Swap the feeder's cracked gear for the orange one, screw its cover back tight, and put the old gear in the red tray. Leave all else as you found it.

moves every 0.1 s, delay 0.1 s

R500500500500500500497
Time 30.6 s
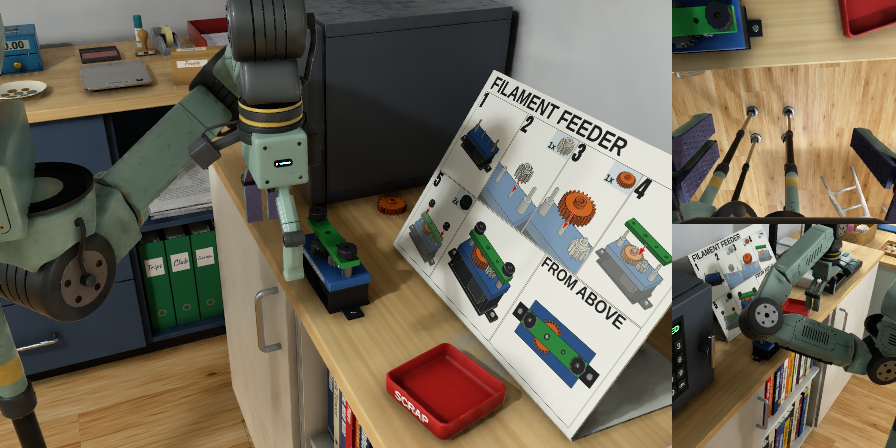C529 R485595407500600500532500405120e462574485

R501500501500498500500
R502501504500495500494e489493503
R503501506500492500500e480486505
R504501506500490500495e476482505
R505501507500489500500e479485504
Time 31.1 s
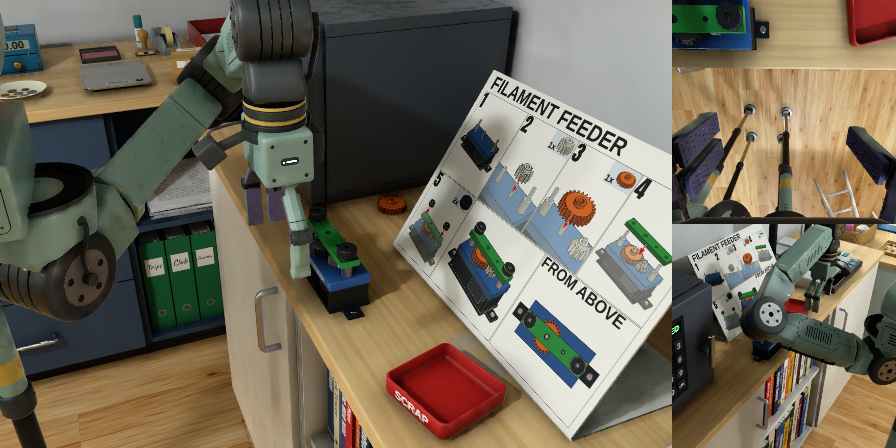C529 R486595409500600500540500408113e457571486

R506501507500488500493
R507501507500487500500
R507502508500486500492
R506502508500485500500
R506502508500485499491
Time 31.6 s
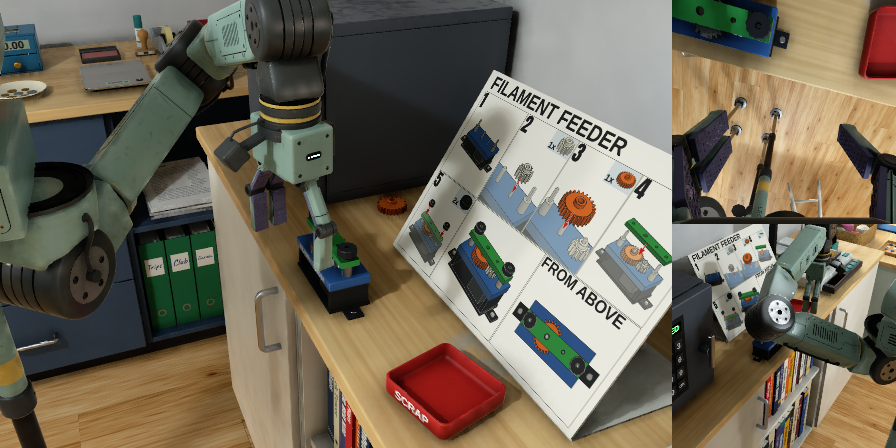C529 R489596413499600500561500421098e450566487

R507502509500484499500
R508502510500483500491e486493501
R508502510500483500500
R507502510500483500490
R507502510500482500500
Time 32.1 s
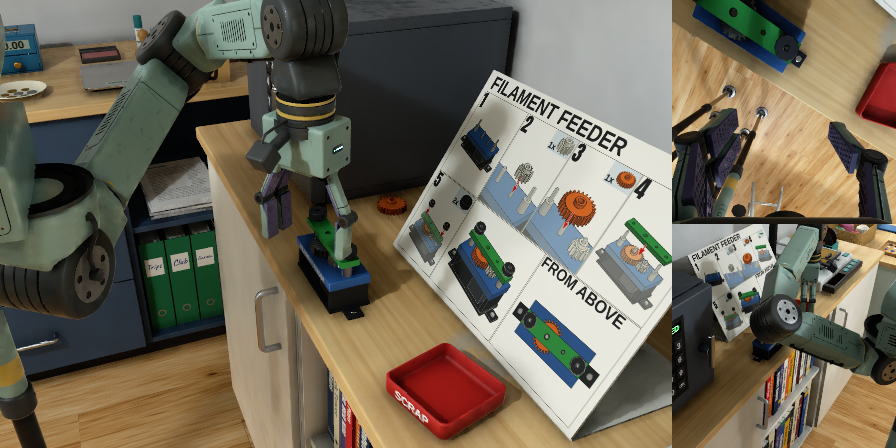C529 R493597418500600500583500444085e443563488

R508503510500482500491
R508502510500482499500
R508502510500483499491e494497501
R508502510500483500500
R508502510500483500491e500502502
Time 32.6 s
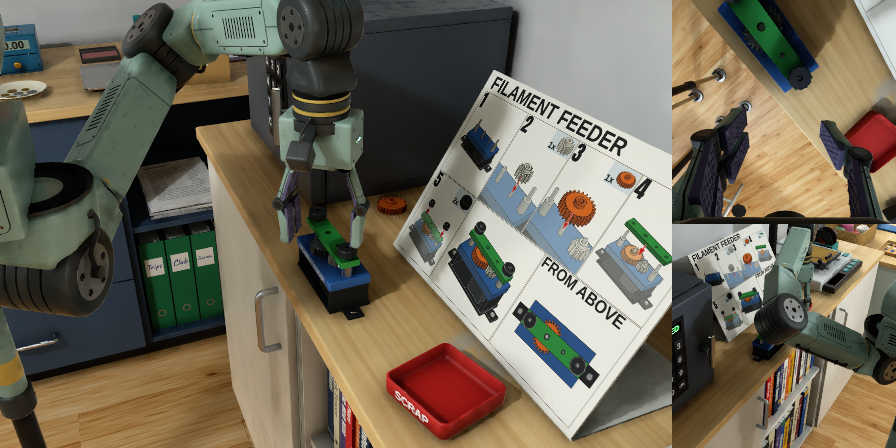C529 R497598423500600500597500474068e439561488

R507501509500483500500e501504502
R507501509500483500493
R507502509500484500500e498500500
R507502509500485500494e504507503
R508501509500486500500e505508503
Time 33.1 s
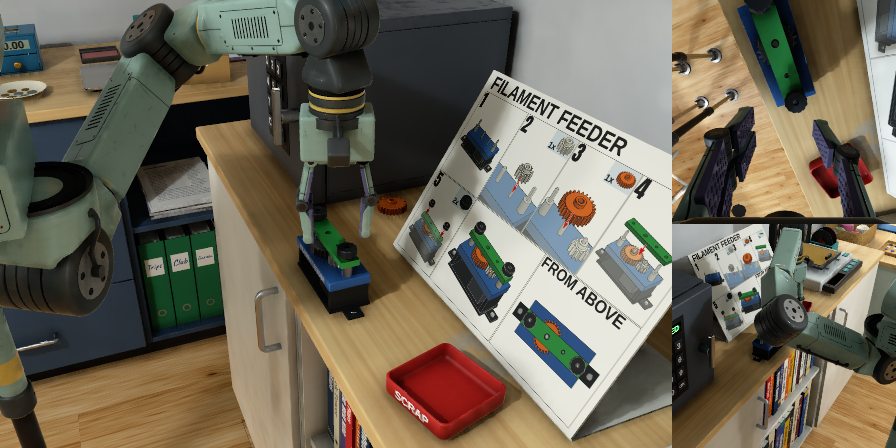C529 R501599428500600499600500506056e438561489

R507501508501487500495
R506501507501488500500
R505500505500489499497
R505500505500490500500
R504501505500492500500
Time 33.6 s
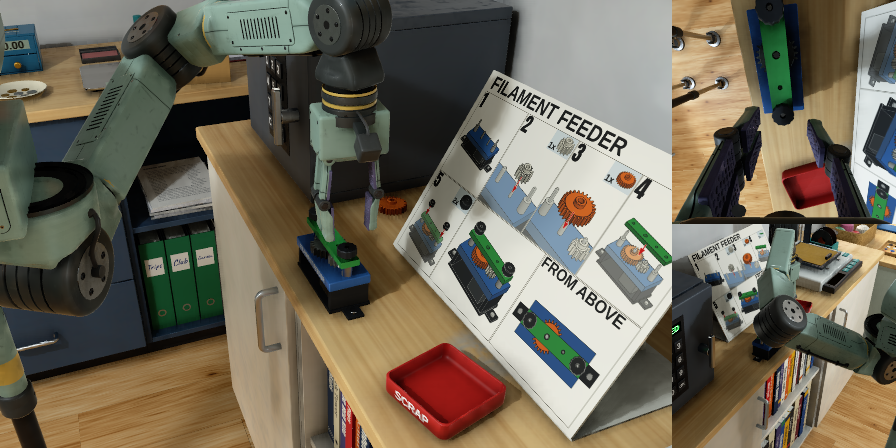C529 R505600432500600500596500529046e438562489

R502501503500495500500
hold
R500500500500499500500
hold
R500500500500500500503
R499503500
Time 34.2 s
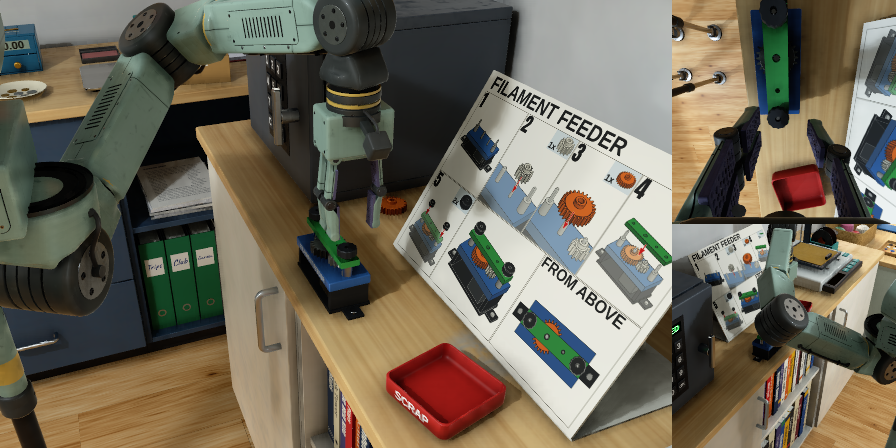C529 R506600433500600500594501535046e438561489

R498506499500499500496e502509504
R497509498
R497512498501498499490
R497512499
R498512499500499500500
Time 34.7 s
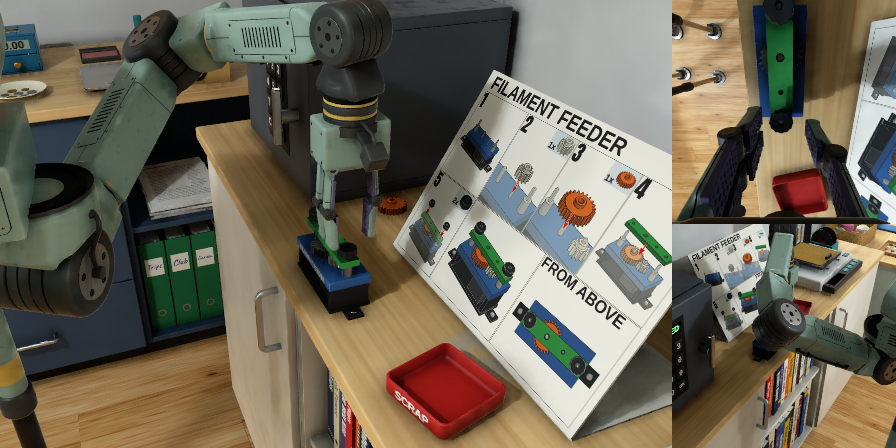C529 R505604433500600500593500537039e438563490

R500512500
R500510500
R500506500
R500502500500500500503
R500501500500500500503
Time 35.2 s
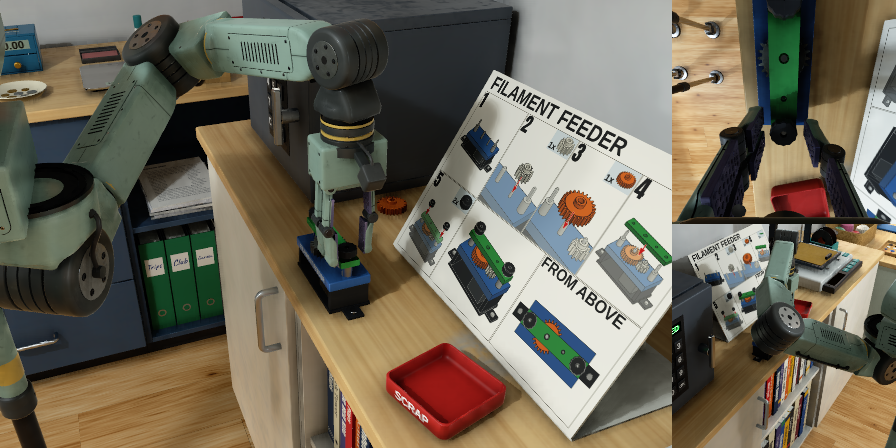C529 R504609433500600500593500538039e437565491

R500500500500500500503
R500500500500500500496
hold
hold
hold
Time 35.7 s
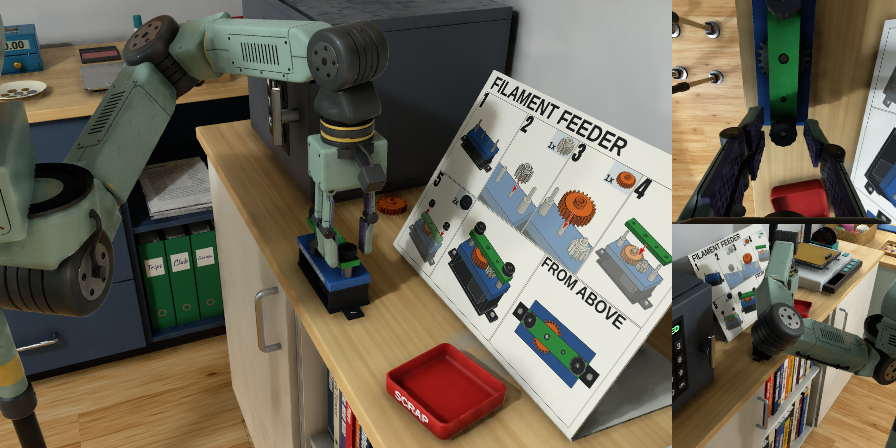C529 R504609433500600500593500538038e437565491

R500499500500500500497
R500499499500500500494
R500499498
R500500497
hold
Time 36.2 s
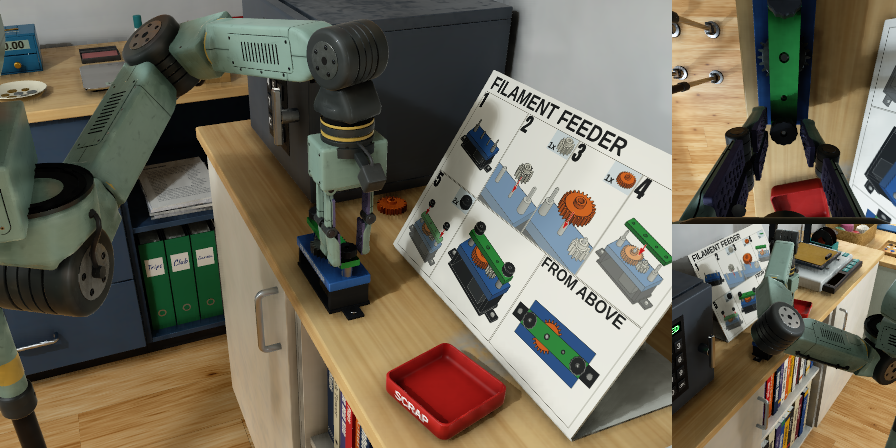C529 R504609432500600500593500538032e438565491

hold
hold
R500500500499500500468
hold
hold
hold
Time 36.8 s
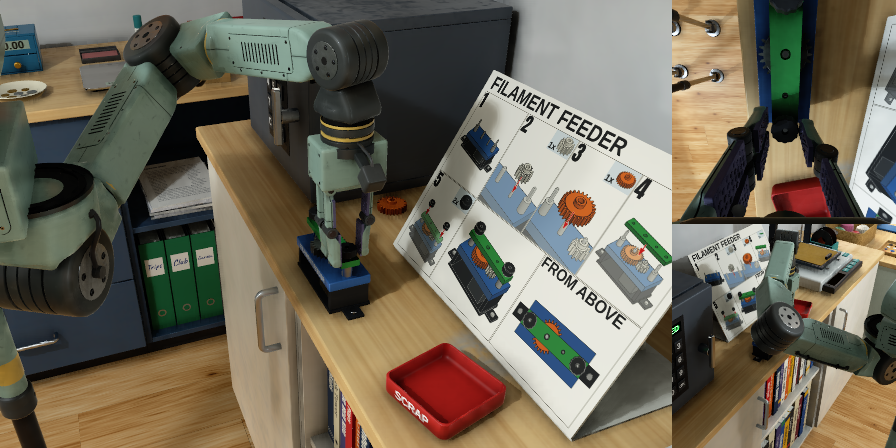C529 R504609432500600499593500538027e438565491

hold
hold
R500499500
hold
hold
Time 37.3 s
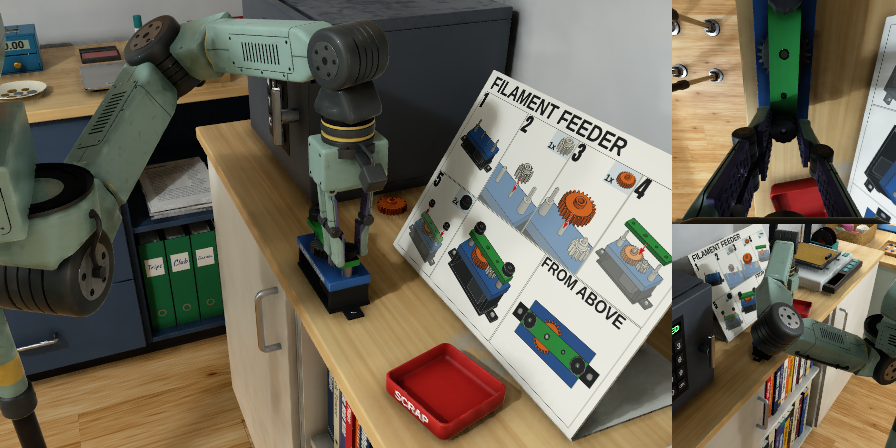C529 R504609432500600499592500538024e438565491

hold
hold
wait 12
R500499500501497500500
R500499500501490500500
R500499500500485500500
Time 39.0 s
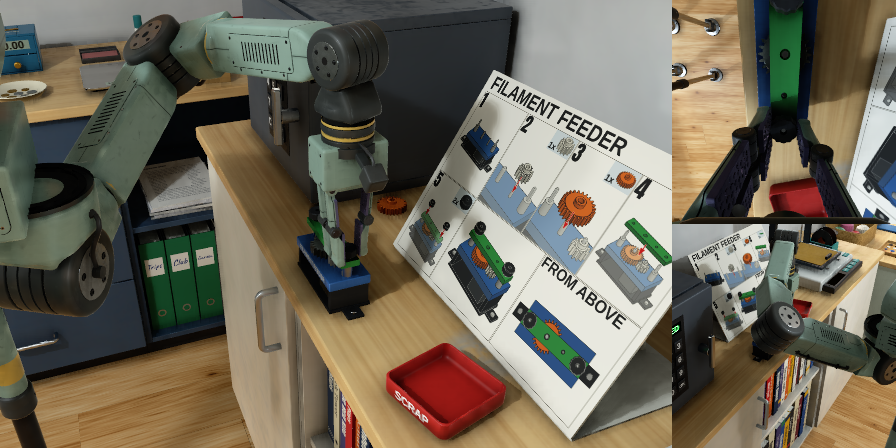C529 R504609432500600500591500541024e438565491

R500499500500484500500
R500499500500485500500
R500499500500485500500
R500499500500484500500
R500499500500484500500
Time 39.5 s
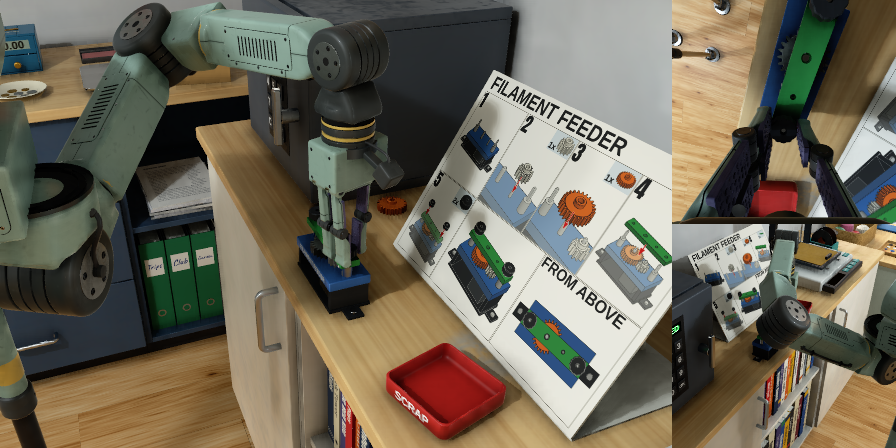C529 R504609432500600500576500566024e435561489

R500500500500500500500
hold
hold
hold
hold
R500500500500500500514
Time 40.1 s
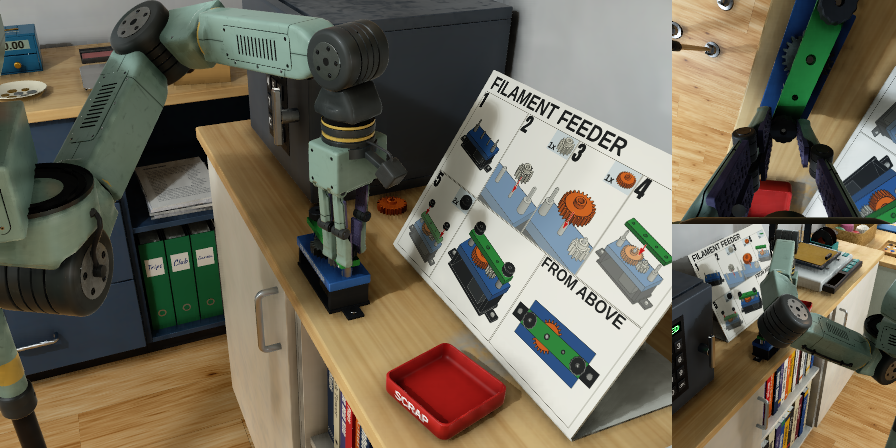C529 R504609432500600500573500568024e435560489

hold
hold
hold
hold
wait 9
Re502503502
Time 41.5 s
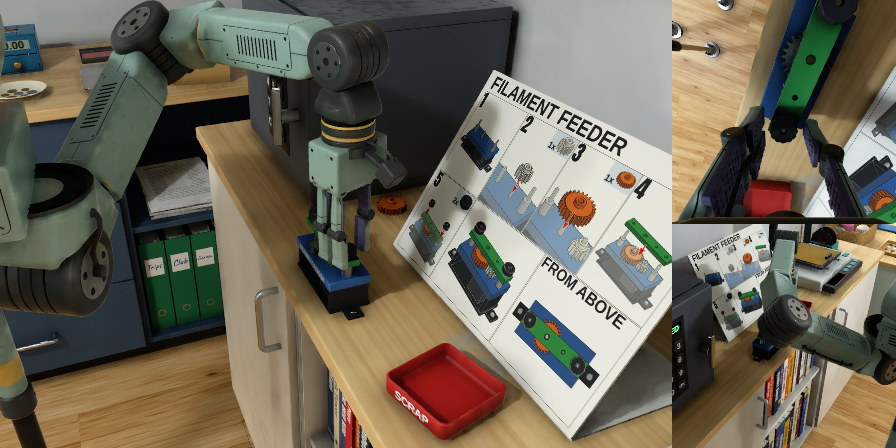C529 R504609432500600500573500568038e435560489

Re510517507
Re518531512
Re522538512
Re524539509
Re525538506
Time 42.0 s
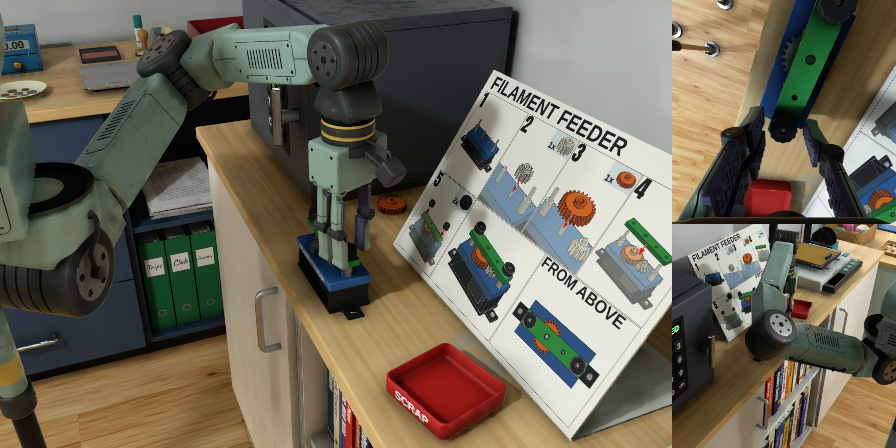C529 R504609432501600500573500568038e441571493

Re526538503
Re524534500
Re517524498
hold
hold
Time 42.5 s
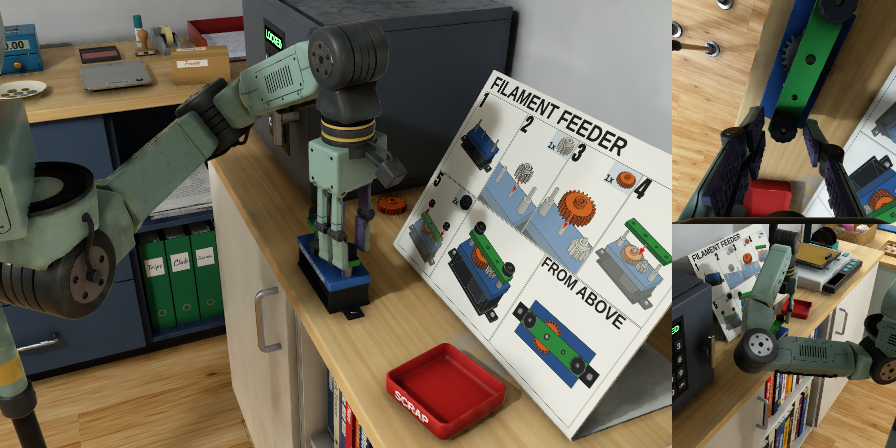C529 R505609432501600500573500568038e453589494

hold
hold
R500500500500504500500
R500500500500514500500
R500500500500523500500
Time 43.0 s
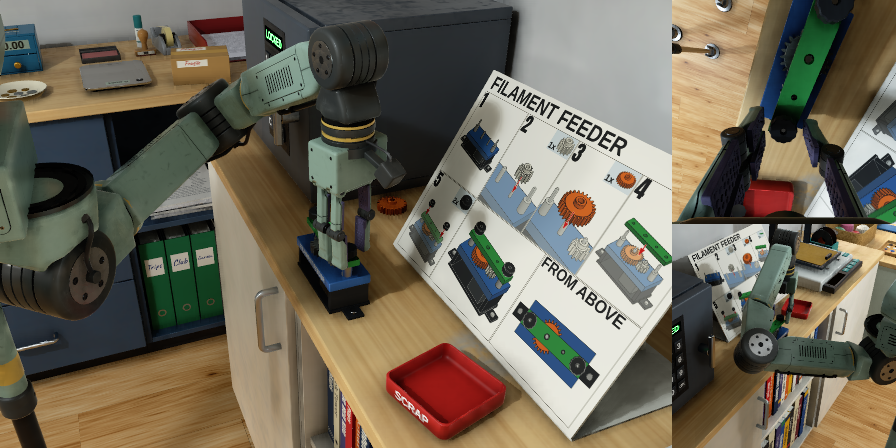C529 R504609432501600500577500564038e453590494

R500500500500527500500
R500500500500527500500
R500500500500527500500
R500500499500526500500
R500500499500526500500
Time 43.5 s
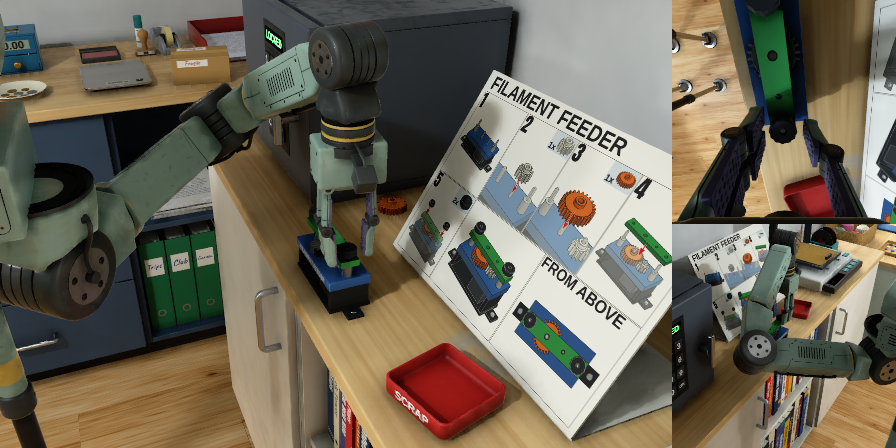C529 R504609432500600500598500520038e454591494

R499500500500526500500
R500500500500527500500
R500500500500526500500
R500500500500526500500
R500500500500526500500
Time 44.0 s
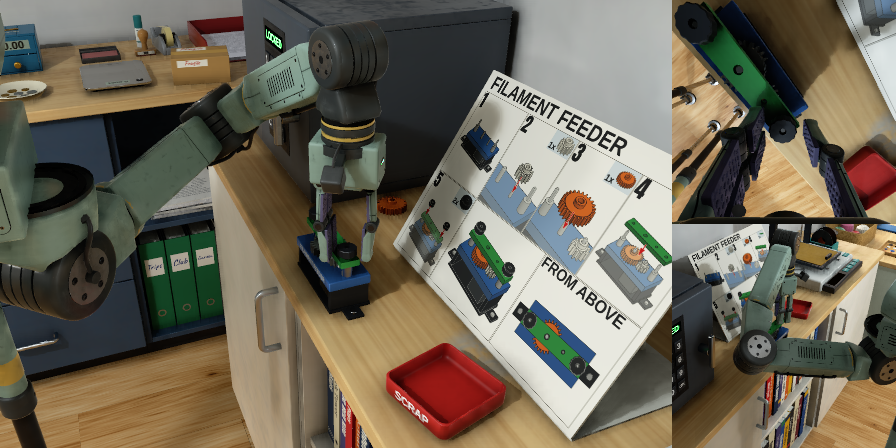C529 R504609432500600500596500471038e455592494

R500500500500526500500
R500500500500526500500
R500500500500526500500
R501500500500527500500
R501500500500526500500
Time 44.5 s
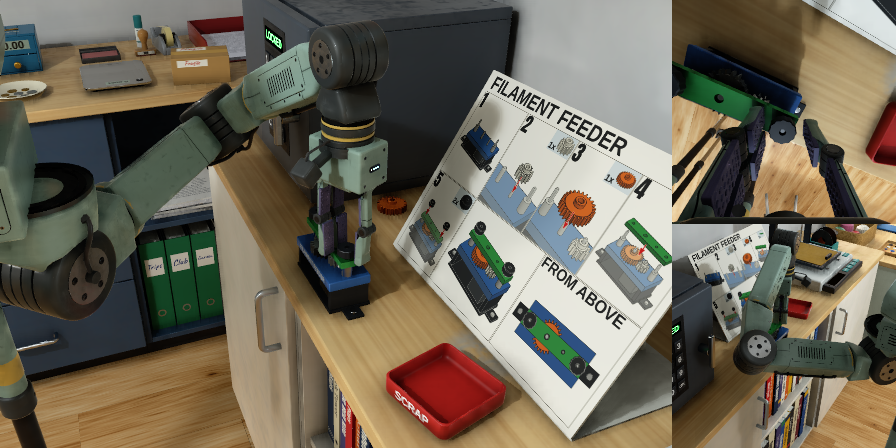C529 R504609432500600499570499428038e455592494

R500500500500526500500
R499500500500526500500
R500500500500526500500
R500500500500522500500
R500500500500512500500
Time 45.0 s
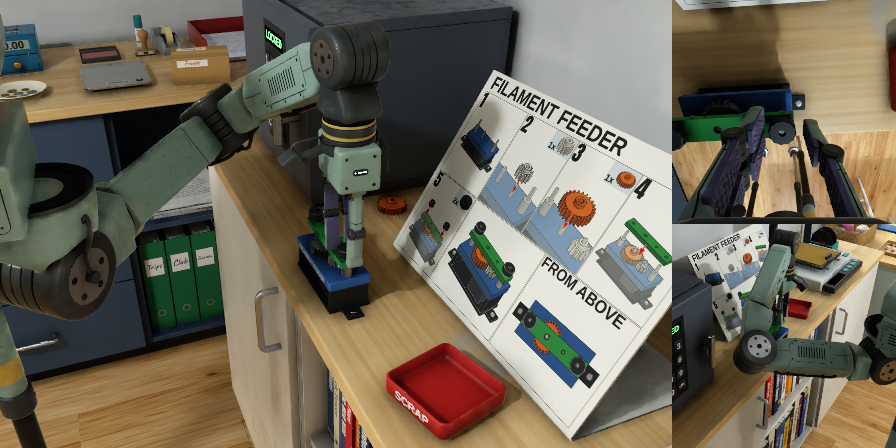C529 R504609432500600499528499404038e455591494

hold
R500500501
hold
hold
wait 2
R499500500500500500462
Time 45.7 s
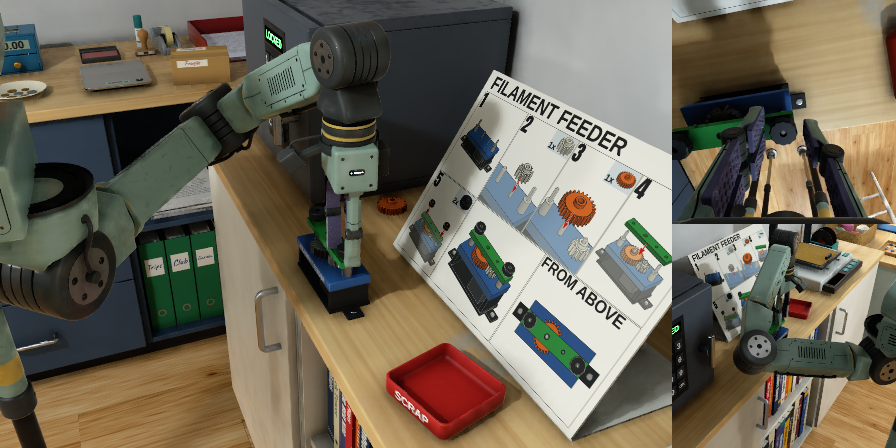C529 R504609432500600499522499402038e454591494

hold
hold
hold
hold
hold
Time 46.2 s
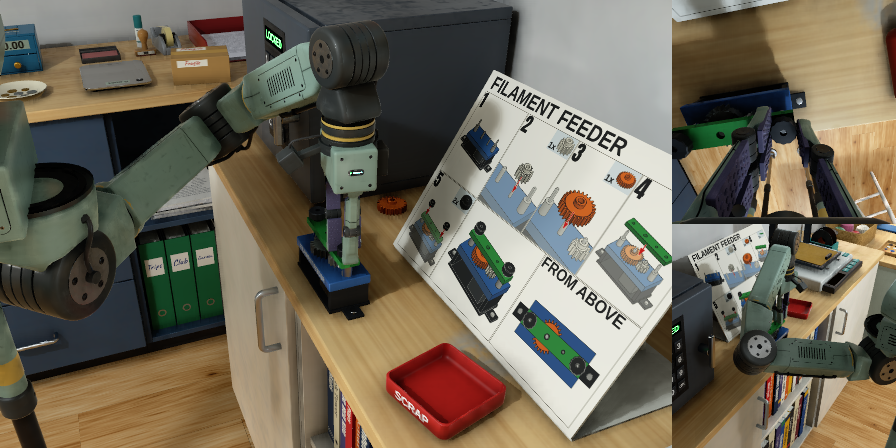C529 R504609432500600499522499402024e454591494

hold
hold
hold
hold
hold
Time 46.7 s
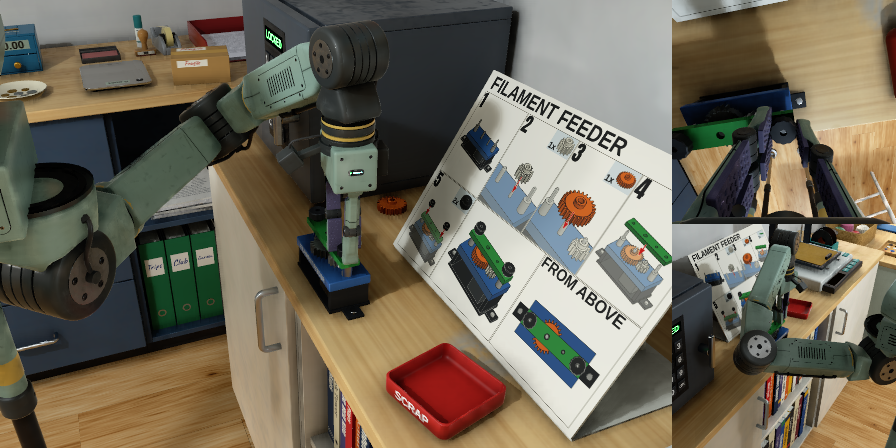C529 R504609432500600499522499402023e454592494

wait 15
R500500500500494500500
R500500500500479500500
R500500500500466500500
R500500500500462500500
R500500500501460500500
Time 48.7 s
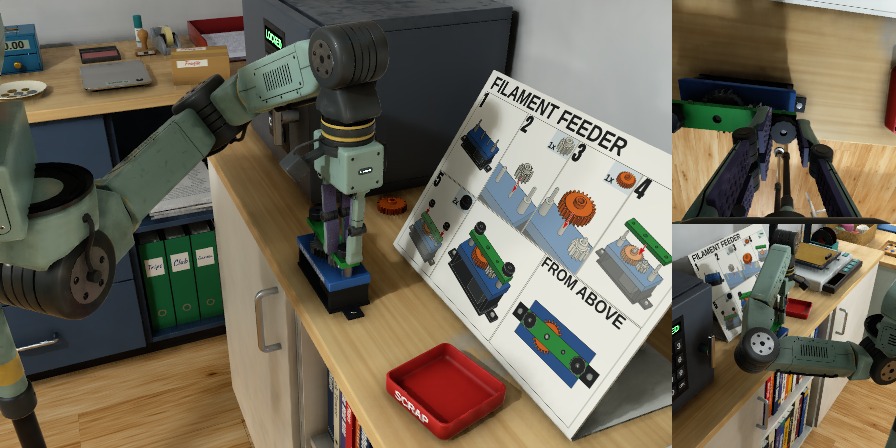C529 R504609432500600499554499416023e452588494

R500500499501460500500
R500500499500461500500
R500500499500460500500
R500500499500461500500
R500500500500462500500
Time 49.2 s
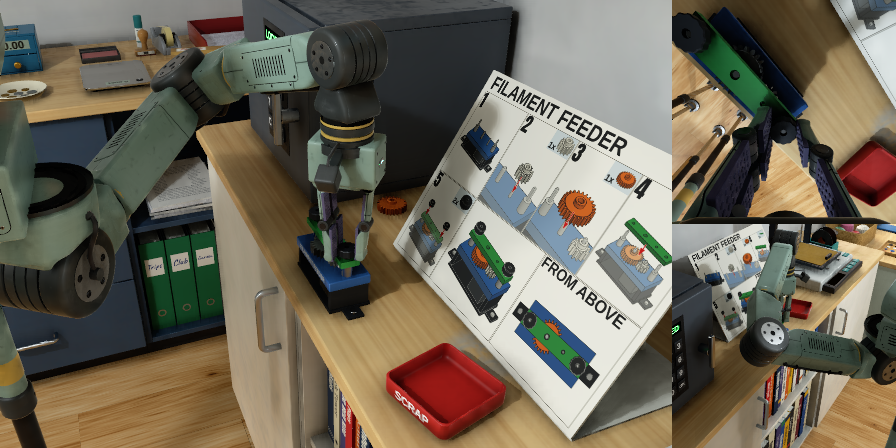C529 R504609432501600499597499475023e445578494

R500500500500461501500
R500500500500461501500
R500500500500461500500
R500500500500460500500
R500500500500461501500
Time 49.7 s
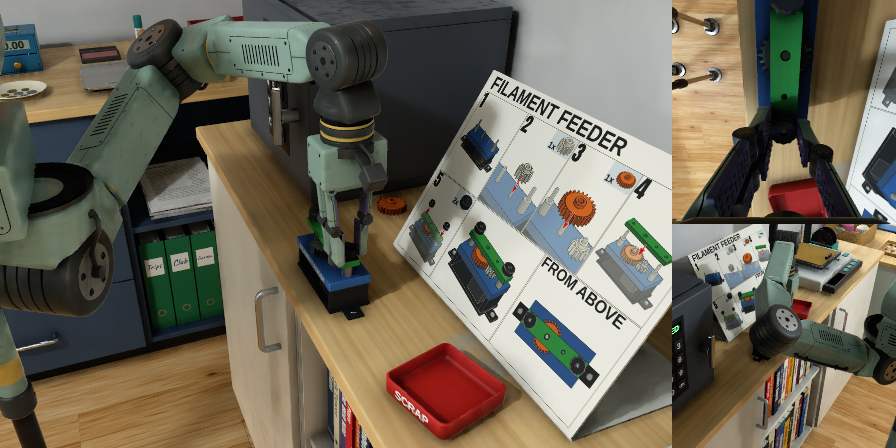C529 R504609432501600500588499547023e438567492

R500500499500461500500
R500500499500461500500
R500500500500500500500
hold
hold
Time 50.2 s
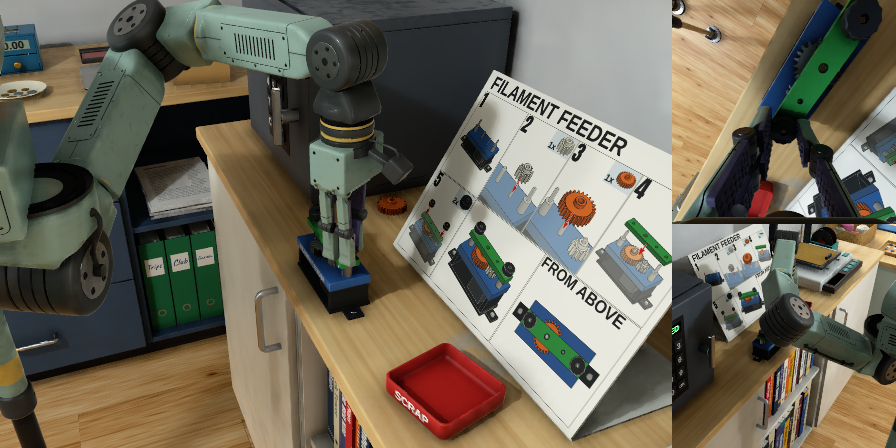C529 R504609432501600500564499577023e434559488

hold
hold
R500500500500500500515
R500500500500500500514
hold
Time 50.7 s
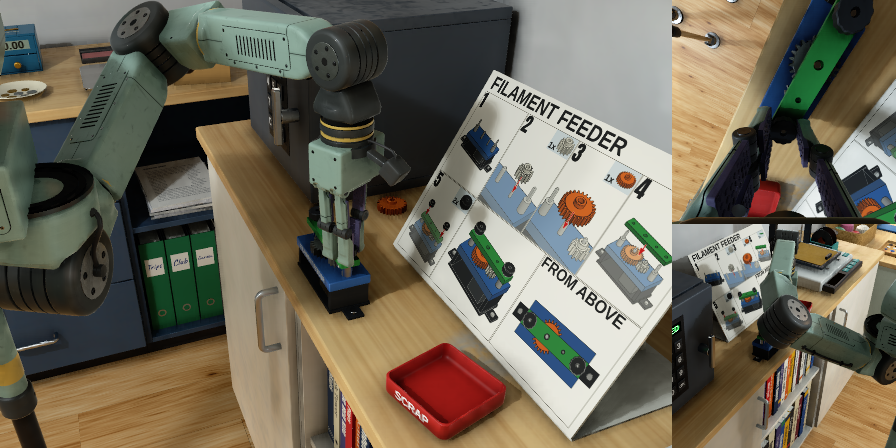C529 R504609432501600500565499576025e435560489

hold
hold
hold
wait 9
Re509515506
Re517529511
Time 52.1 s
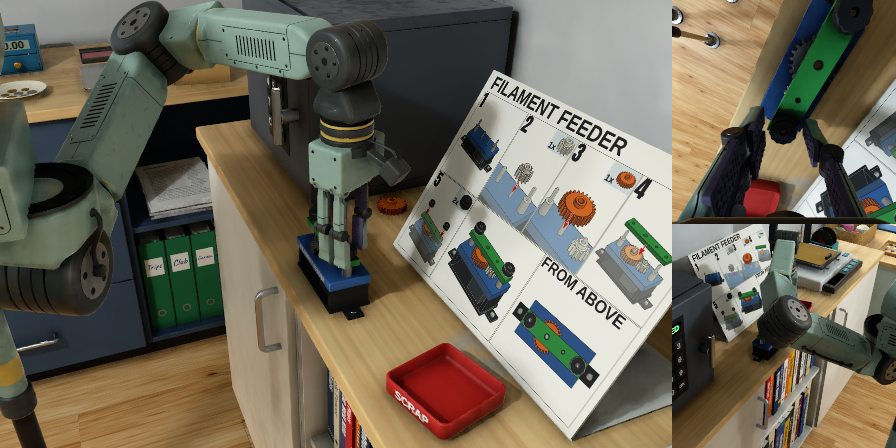C529 R504609432501600501565499576038e435560489

Re520534511
Re521534509
Re522534506
Re522533504
Re518526502
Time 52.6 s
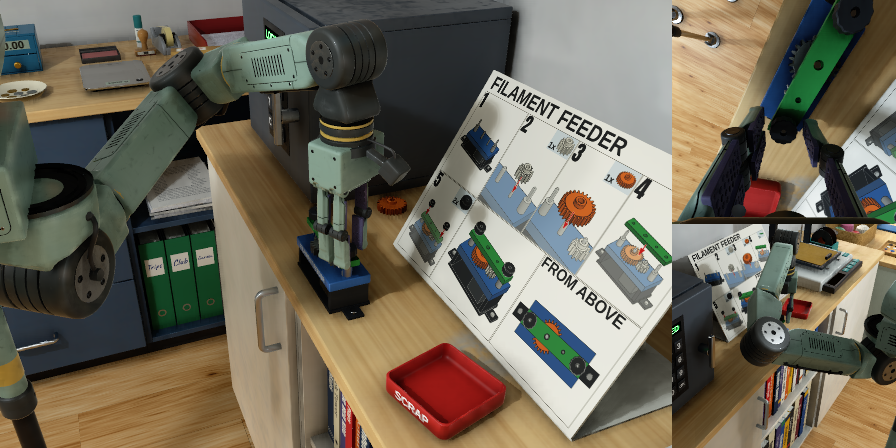C529 R504609432501600500565499576038e445577494

hold
hold
hold
R500500500500505500500
R500500500500516500500
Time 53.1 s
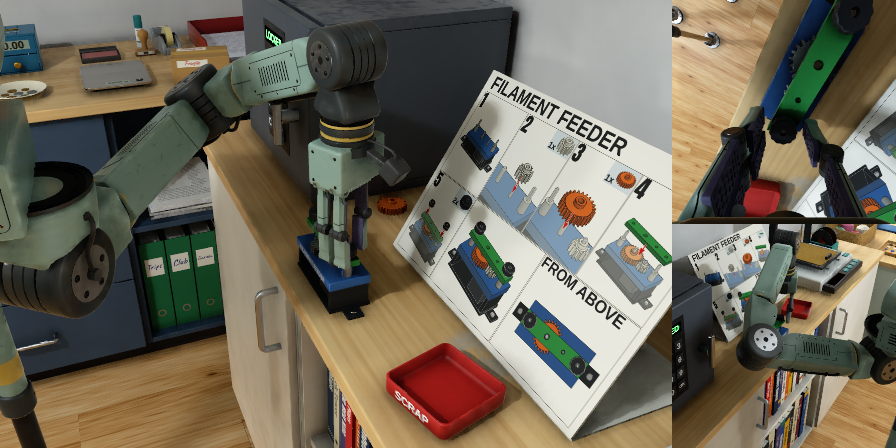C529 R504609432501600500565499576038e449584495

R500500500500526500500
R500500500500530500500
R500500500500531500500
R500500499500531500500
R500500500500530500500
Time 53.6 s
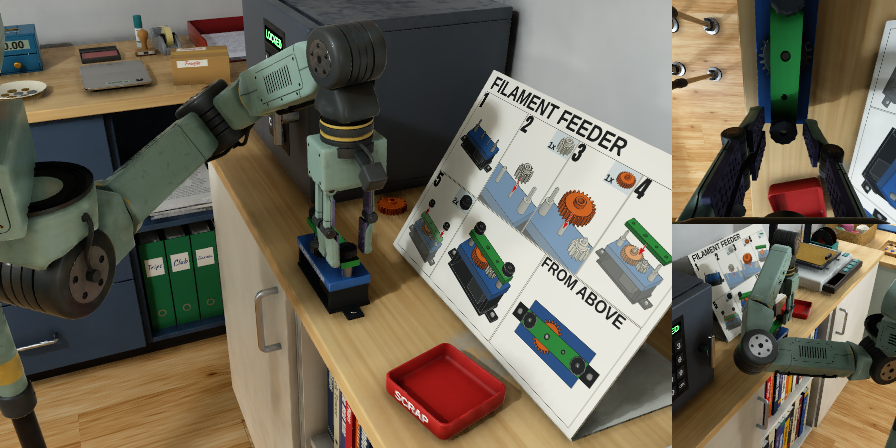C529 R504609432501600500594499535038e453590494

R500500500500530500500
R500500500501530500500
R500500500501526500500
R500500500500514500500
hold
